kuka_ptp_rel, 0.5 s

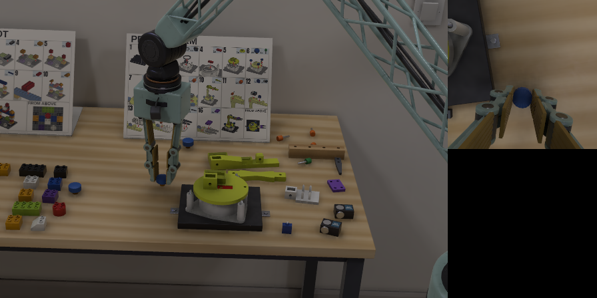R joints 34 43 95 0 42 72, 718 -457 853, 0 0 -100, 96 -27 0, 29. Torso joints 42. Base. Camera 579 1164 1813, -1 -88 -48, -100 -1 4

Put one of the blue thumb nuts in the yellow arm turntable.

PTP_REL {A1 2.90, A2 -9.38, A3 9.37, A4 0.08, A5 0.25, A6 -1.12}
GRIP(17.9)
